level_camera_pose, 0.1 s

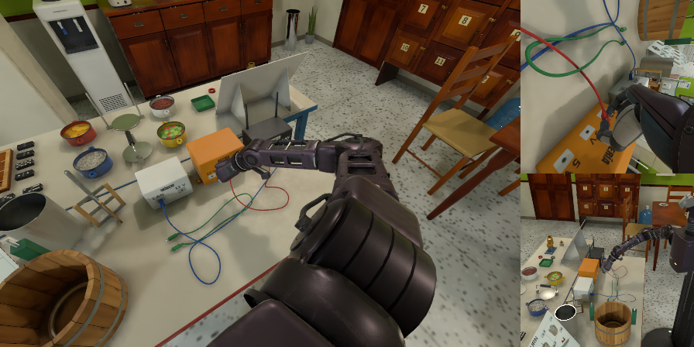R -117 603 492, -20 72 66, -81 26 -53, 2, tips 15 28 91, 16 48 92, 6 38 53, -8 36 47, -18 35 43. Base. Head -52 51. Camera 686, 0 78 63, 100 0 0
R471651373480572566419526447002t500500500i500500500m500500500r500500500l500500500 B500500500 E500500

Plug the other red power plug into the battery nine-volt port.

R471655375480572566419526447000t502518489i504482487
